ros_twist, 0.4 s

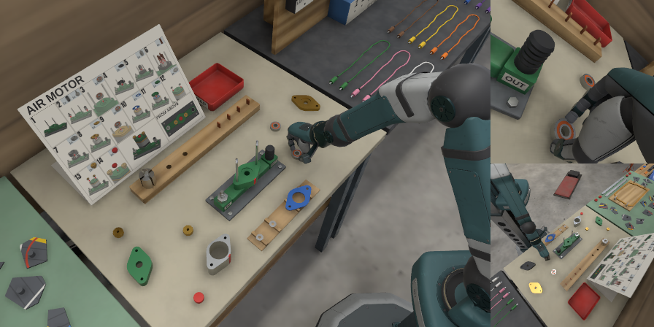R 343 -467 15, 1 -1 -100, 49 -87 2, 14, tips 15 25 124, 15 65 125, 6 44 72. Base. Camera 514 238 964, -2 -58 -82, -100 3 0

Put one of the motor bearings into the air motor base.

twist: {linear: {x: 0.000, y: 0.000, z: 0.034}, angular: {x: 0.00, y: 0.00, z: 0.00}}
gripper: {position: 0.000}
thumb: {thumb_x: 0.000, thumb_y: 0.000, thumb_z: 0.000}
index: {index_x: 0.000, index_y: 0.000, index_z: 0.000}
middle: {middle_x: 0.000, middle_y: 0.000, middle_z: -0.009}
cmd_vel: {linear: {x: 0.000, y: 0.000}, angular: {z: 0.000}}
